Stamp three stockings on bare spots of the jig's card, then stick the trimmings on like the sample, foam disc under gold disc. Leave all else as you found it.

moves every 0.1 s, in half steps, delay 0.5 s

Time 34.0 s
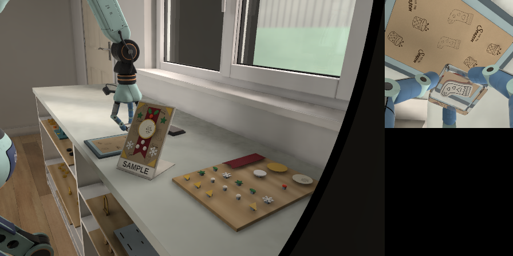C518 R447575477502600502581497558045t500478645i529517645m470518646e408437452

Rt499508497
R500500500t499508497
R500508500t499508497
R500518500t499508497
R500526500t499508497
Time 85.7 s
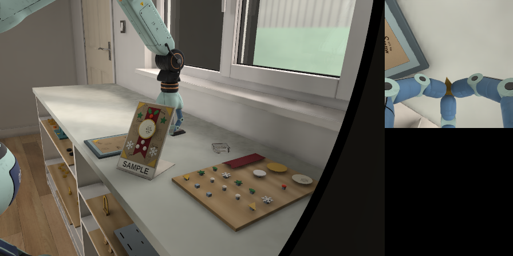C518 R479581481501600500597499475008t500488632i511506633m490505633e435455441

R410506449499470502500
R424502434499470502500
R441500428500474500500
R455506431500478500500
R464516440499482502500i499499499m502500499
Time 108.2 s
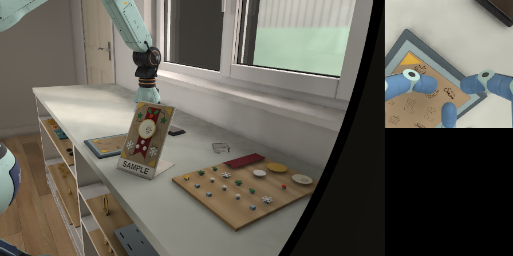C518 R463580494500600500572500430031t500477633i520512632m480512632e427453448

R576500432498514499500
R572502430498514499500
R568502424501512498500
R561500418501512498500
R555498413498514499500
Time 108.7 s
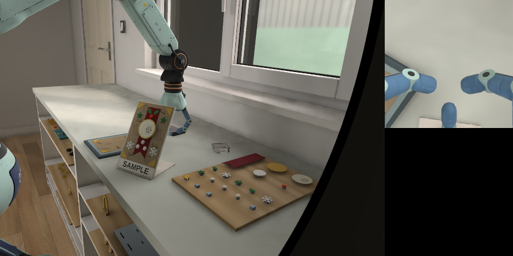C518 R487580478500600500563500423031t500476633i520512632m480512633e438457439

R542498407498512499500
R524500403500512500500
R498500404500512500500
R477500409498510499500
R459500419498510499500
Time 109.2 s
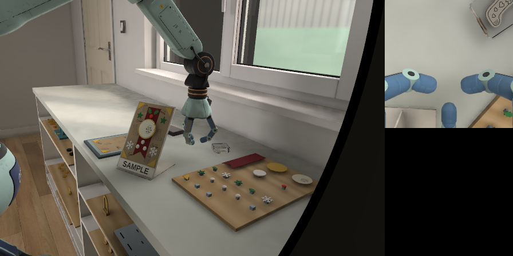C518 R506580457500600501553501415031t500476633i520512632m480512633e447460429

R452500434500510500500
R455500448500510500500
R464502459498508499500
R474504472497508501500
R485504484499506502500
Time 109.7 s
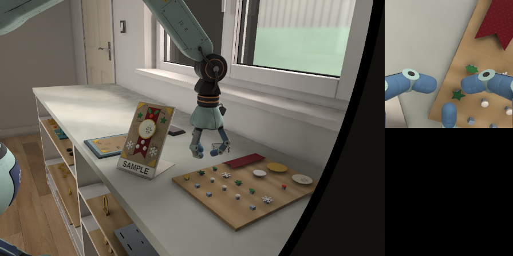C518 R510580431500600500543500410031t500476633i520512632m480512633e449457416

R492502493
hold
hold
hold
R500512500
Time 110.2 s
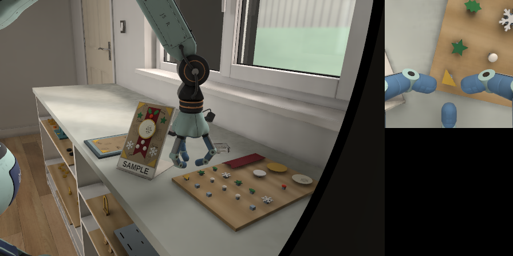C518 R499581417500600500535500406031t500476633i520512632m480512633e446449410

R499524502
R499532502
R500534500
R500528500
R500516500
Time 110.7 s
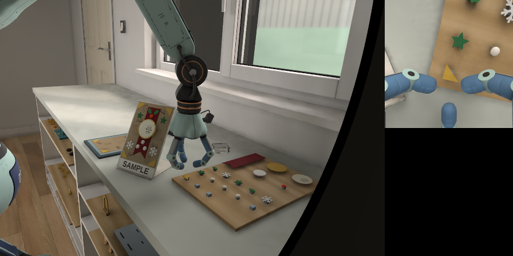C518 R498581416500600500534500406031t500476633i520512632m480512633e446449410

hold
R500502500
hold
hold
Rt500506500i496497500m504497500
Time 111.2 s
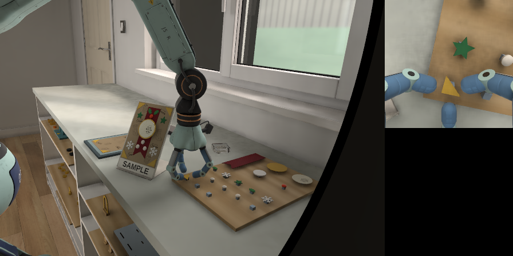C518 R498589416500600500534500406031t500476633i520512632m480512633e449454411

hold
Rt500506500m504497500
Rt500504500i496498500m505498500
Rt500503500i496498500m505498500
Rt500503500i496498500m505498500
Rt500504500i496498500m504497500
Rt500504500i496498500m504497500
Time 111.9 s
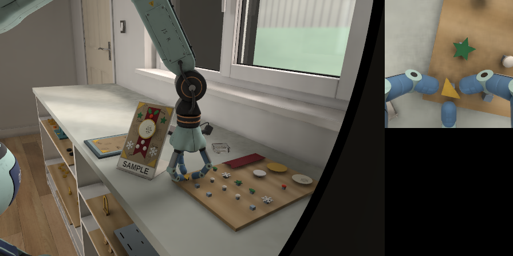C518 R498590416500600500534500406025t500480633i518510633m482510633e450455411

Rt500504500i496498500m504497500
Rt500500499i499500500m501500500
Rt500501499i498499498m502499498
hold
Rt500502499i497498498m503498498
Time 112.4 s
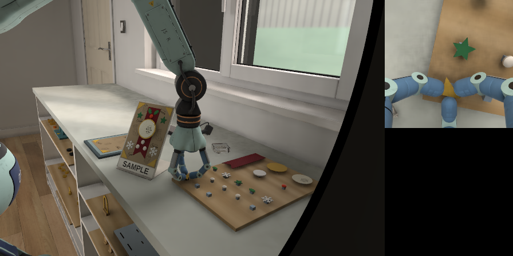C518 R498590416500600500534500406013t500486633i513507633m488507633e450455411

hold
Rm502499499
hold
hold
hold
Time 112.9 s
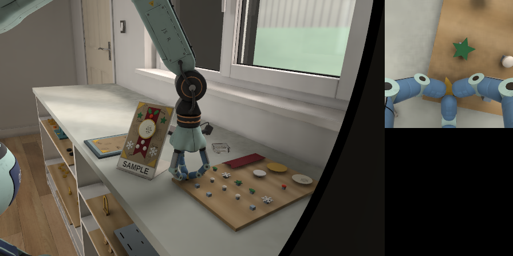C518 R498590416500600500534500406009t500488633i511507633m490506633e450455411

R498498499
hold
hold
R500498500
R502498501
hold
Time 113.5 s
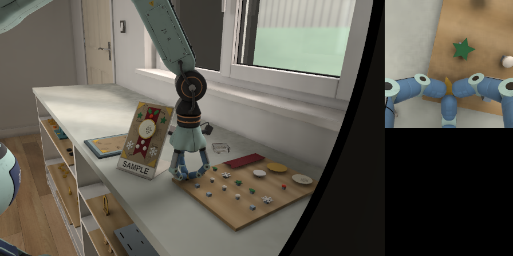C518 R498590416500600500534500406008t500488633i511506633m490506633e450455411

hold
R502496501
R502488501
R503478503
R508472507
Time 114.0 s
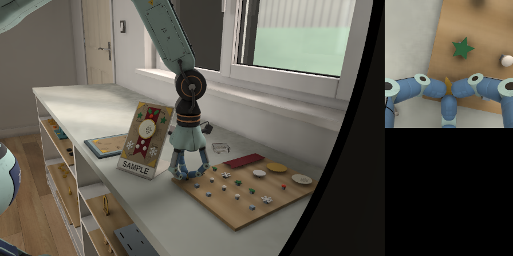C518 R498589416500600500534500406008t500488633i511506633m490506633e449454411

R519468518500496500500
R537476534500480500500
R550486550500464500500
R552498557500452500500
R545502563500444500500t500502499i499500500
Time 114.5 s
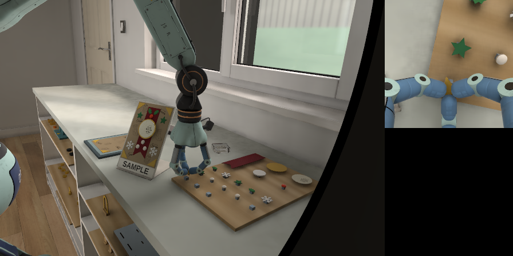C518 R498586417500600500534500406008t500488633i510506633m490506633e448453411

R533500567500438500500
R515496569501434498500
R497498573501430498500
R483500577500426500500
R467502573502422501500
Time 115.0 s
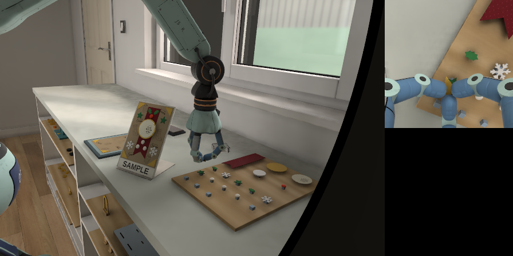C518 R510581429500600500561500421008t500488632i510506632m490506633e449456415

R454502569502420501500
R445502563500418500500
R441502557500416500500
R438500554502414501500
R437498550502416501500
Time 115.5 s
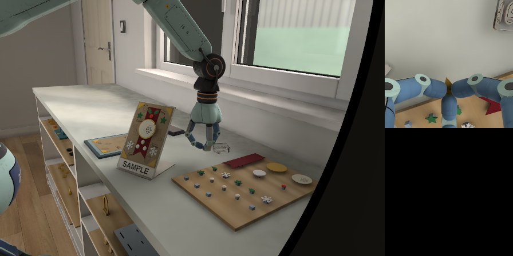C518 R510581449500600499597500476008t500488633i510506633m490506633e450461424

R437498545500418500500
R435500545500418500500
R433500544499420502500
R430498541499424502500
R431498537500428500500
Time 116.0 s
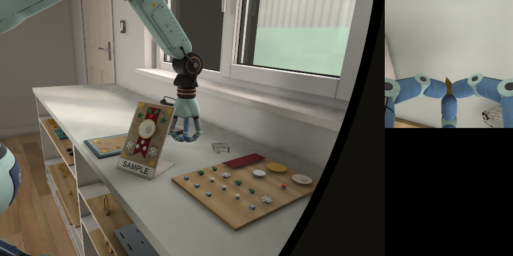C518 R494581466500600500585500553008t500488633i510506633m490506633e443458433

R435498532500432500500
R441500521499436502500
R451504512499442502500
R471520504502450501500
R491534501502458501500
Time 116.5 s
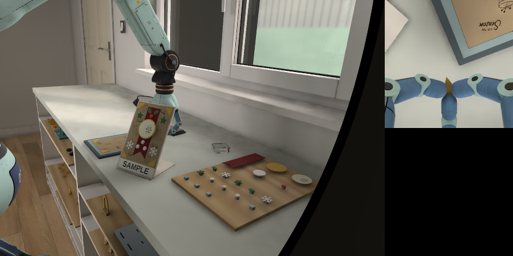C518 R476581477500600500525500597008t500488633i510506633m490506633e434453440

R500534500499474502500
R502528501500490500500
R500520500
R498512499
hold
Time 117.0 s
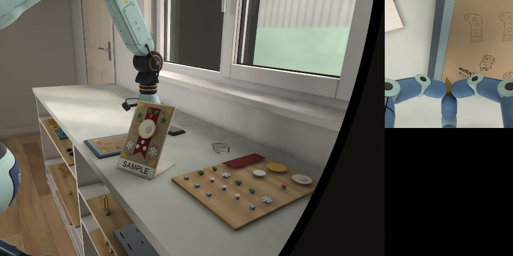C518 R463584481500600500470500595008t500488633i510506633m490506633e428450443

Rm501498499
hold
hold
R500502500
R502506501
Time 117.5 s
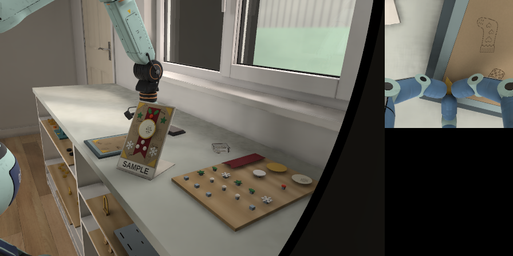C518 R464590482500600500462500593008t500488633i510506633m490506633e431455446

R502508501
R500506500
R498504499
R498504499
R500502500
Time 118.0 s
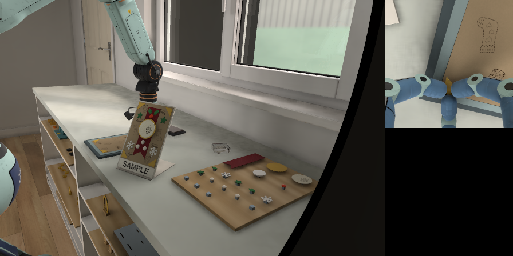C518 R464590482500600500463500593008t500488633i510506633m490506633e431455446

hold
hold
Rt500501500m501499500
Rt500500501i499500500m501500500
Rt500498500i502501500m498501500
Rt500495500i504502500m496502500
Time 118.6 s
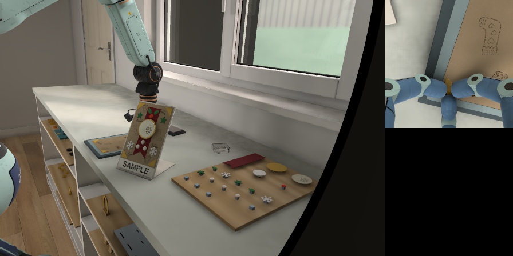C518 R464591482500600500463500593008t500488633i510506633m490506633e431456446

hold
Ri503502500m497502500
hold
hold
Rt500499500
R500500500
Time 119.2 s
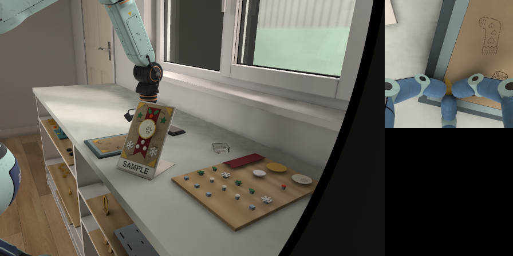C518 R464591482500600500463500593010t500487633i511507633m489506633e431456446

R500498500
R500494500
R500494500m499500500
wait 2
Rt500505500i496497500m504498500
hold
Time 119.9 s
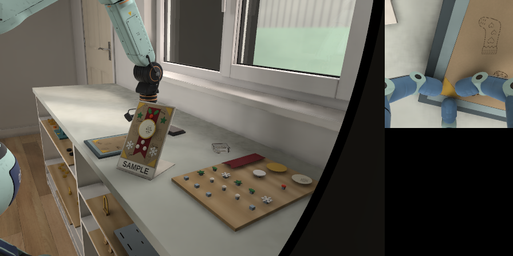C518 R464591482500600500463500593017t500483632i514508632m486508633e431456446

Rt500505500i496497500m504498500
Rt500504500i496497500m504497500
Rt500504500i496498500m504497500
Rt500504500i495498500m504497500
Rt500505500i495498500m505498500
Rt500505500i496498500m504498500
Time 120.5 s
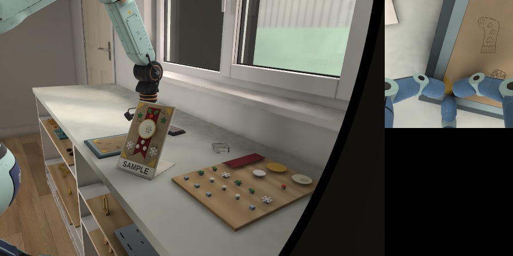C518 R464591482500600500463500593010t500487633i511506633m489507633e431455446

Rt500502498i496498497m504498497
Rt500505496i493495494m508496494
R500504500t500507495i490494492m510494492
R502508501
R502510501
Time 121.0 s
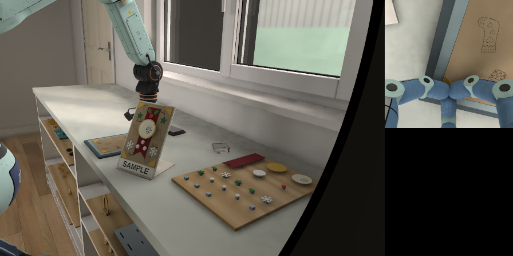C518 R464591482500600500463500593000t500492633i507504634m493504634e431455446

R502510501
R502512501
hold
hold
hold
R500500500498502499500t500504497i492496495m507497495
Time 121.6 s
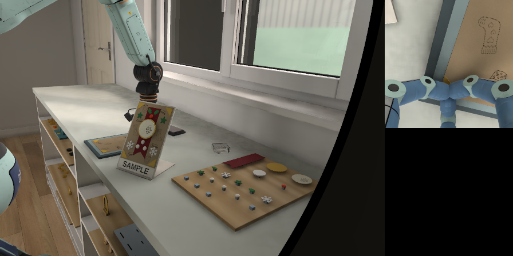C518 R464591482500600501463500593000t500494633i506503633m493503633e431456446

R502486501498504499500t500495499i501501498m499502498
R511460506500506500500t500485501i512507499m489508499
R523440513500508500500t500482501i515509500m485509500
R550456514500510500500t500486501m487508501
R580480514500510500500
R597496503499510502500i503502500
R598500487500510500500
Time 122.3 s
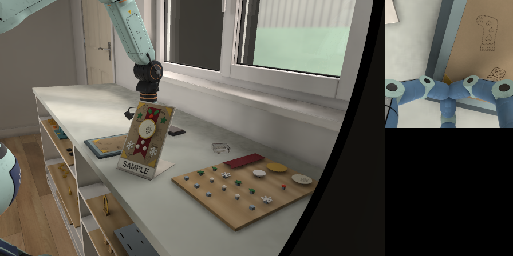C518 R464589482500600500465500594001t500491632i507504632m493504632e431455446

R596500471501512498500
R593496459501512498500
R590498456500512500500
R585504454500512500500
R579506446501514498500
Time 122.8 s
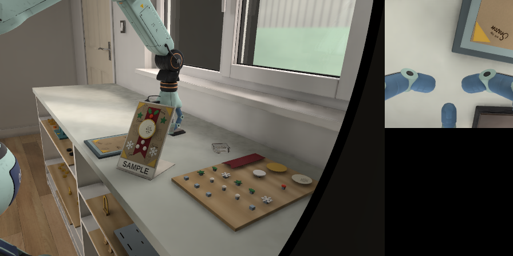C518 R483581484499600500473500596034t500475633i521512633m479512633e435457443

R574504437501514498500
R566502424501512498500
R557502412498512499500
R538498405498512499500
R516496404501512498500
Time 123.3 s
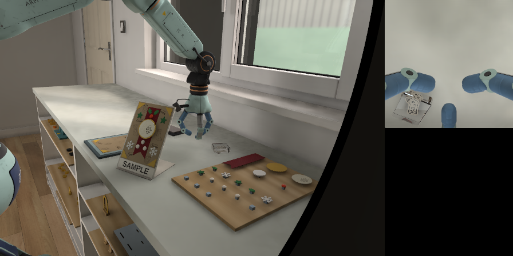C518 R508581473499600500485500599034t500475633i521513633m479513633e446467437

R491498407501512498500
R472502411498512499500
R458500421498510499500
R450498433500510500500
R452498449499510502500
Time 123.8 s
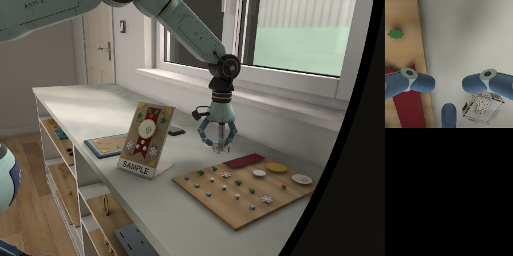C518 R522581450500600500497500600034t500475633i521513633m479513633e454471426

R460500462499508502500
R475500476499506502500
R486502486499506502500
hold
hold
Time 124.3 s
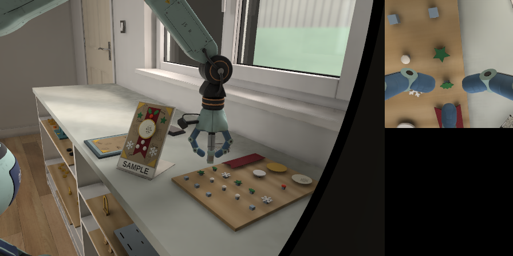C518 R513581428501600501507499600034t500475633i521513633m479513633e451459415

hold
R500510500
R500522500
R502532501
R501536503
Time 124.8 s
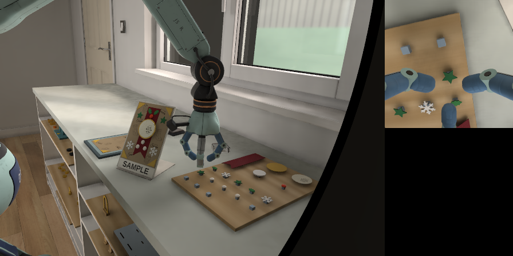C518 R508581423500600500512500599034t500475633i521513633m479513633e449455413

R502526501
R500516500
R498508499
hold
hold
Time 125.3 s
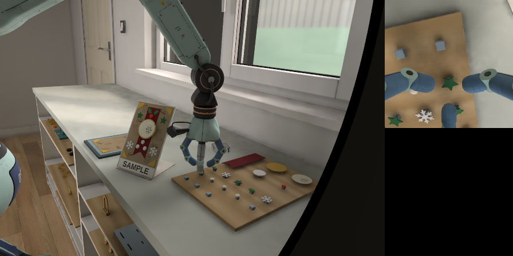C518 R508586423500600500512500599034t500475633i521513633m479513633e451458413

hold
Rt500507500i496497500m505497500
hold
Ri496497500
Rt500504500i495497500m505497500
Rt500503500i495498500m505497500
Rt500503500i495498500
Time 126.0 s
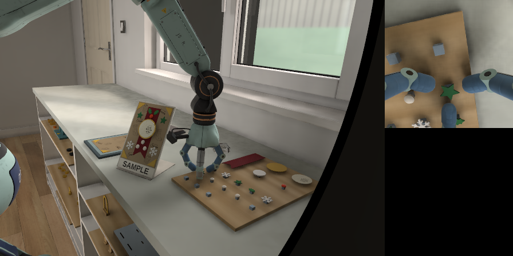C518 R508590423500600500512500599034t500475633i521513633m479513633e453460414

Rt500504500i495497500m500500499
Rt500504499i495497499
Rt500500499i499499499m502499499
Rt500500498i499498498m504498498
hold
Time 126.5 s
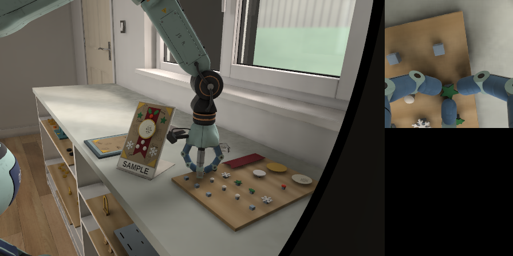C518 R508590423500600500512500599019t500483633i515509633m485509633e453460414

Rm503499499
hold
hold
R502500501
hold
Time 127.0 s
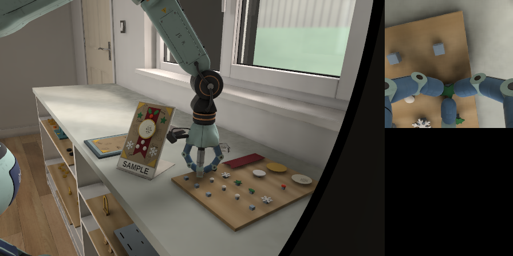C518 R508590423500600500512500599016t500484633i513508633m486508633e453460414

R500498500
hold
R500498500
hold
R499498502
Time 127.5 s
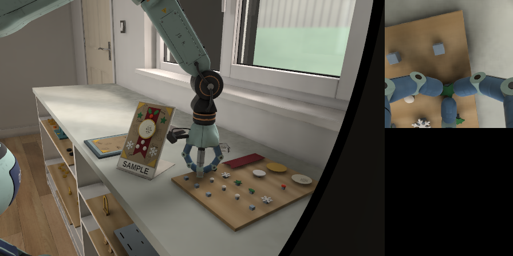C518 R508590423500600500512500599016t500484632i513507633m486508633e453460414

R499498502t500501500i497500499m502498499
R502498501
R502496501
R502484501
R507474505
R522468521
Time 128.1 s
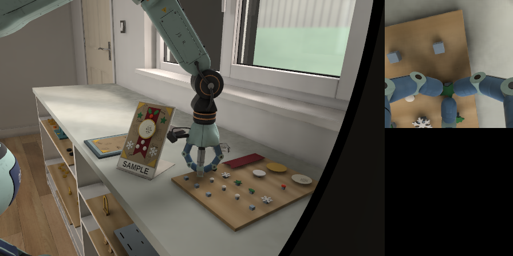C518 R508589424500600500512500599016t500484632i513507633m486508633e453460414

R540470542
R555482560
R561496573
R543500588
R519500596
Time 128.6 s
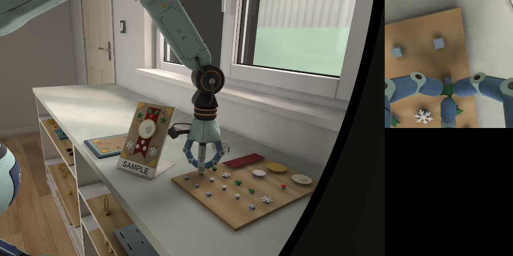C518 R509586424500600500512500599016t500484633i513507633m486507633e452458413

R490502594
R467504590501500498500
R449502584
R434500578
R426500571
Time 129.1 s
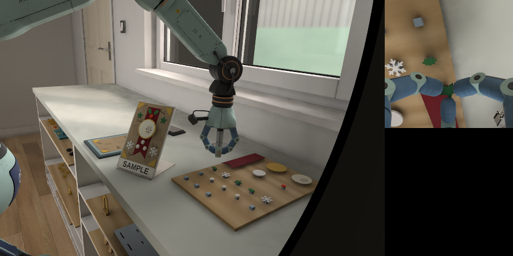C518 R522581442499600500512500599016t500484633i513507633m486507633e455468421

R422498563
R416496555
R411494551
R411496547
R409500546
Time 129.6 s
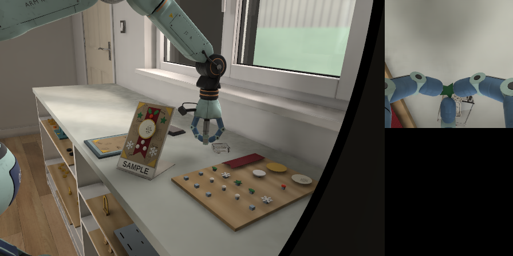C518 R512582466500600500512500599016t500484633i513507633m486507633e449468433

R407500547
R405500545
R406502536
R406502532
R409502529
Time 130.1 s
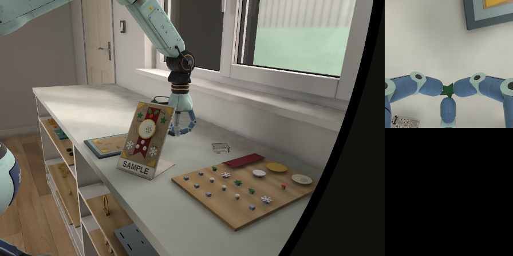C518 R488581481501600500512500599016t500484633i513507633m486507633e438459441

R415502525
R426508518
R440518513
R463526508
R480532501
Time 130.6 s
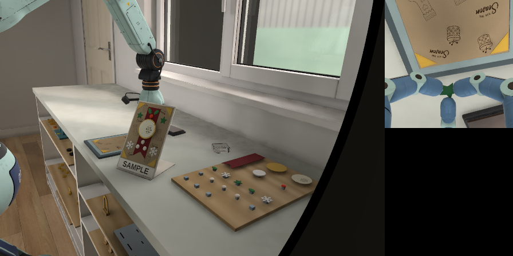C518 R462581492501600500512500599016t500484633i513507633m486507633e426453448

R491528501
R496520499
hold
R500502500
hold
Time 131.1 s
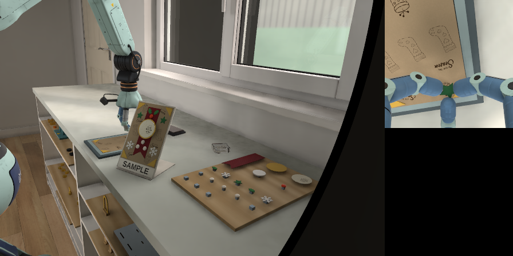C518 R444585497500600500512500599016t500484633i513507633m486507633e419452453

hold
R502502501
R502506501
R502506501
R502506501
hold
